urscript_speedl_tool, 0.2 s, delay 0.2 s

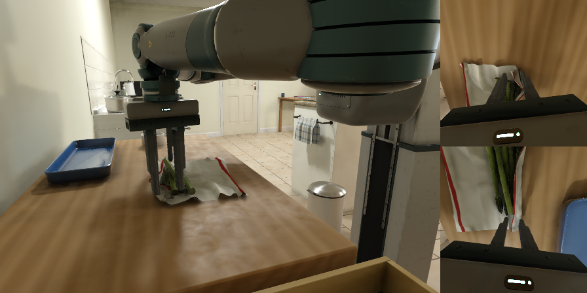R -165 204 706, 0 100 1, -100 0 -7, 30. L -107 198 483, 0 100 0, -89 0 -46, 37. Base. Camera 235, 0 24 97, 100 2 0

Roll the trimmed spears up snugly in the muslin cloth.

speedl(in_tool([0.003, 0.002, 0.002, 0.00, 0.00, 0.00]), a=5) # right
rq_move(196) # right
speedl(in_tool([0.002, 0.001, 0.000, 0.00, 0.00, 0.00]), a=5) # left
rq_move(187) # left
set_base([0.000, 0.000, 0.00])
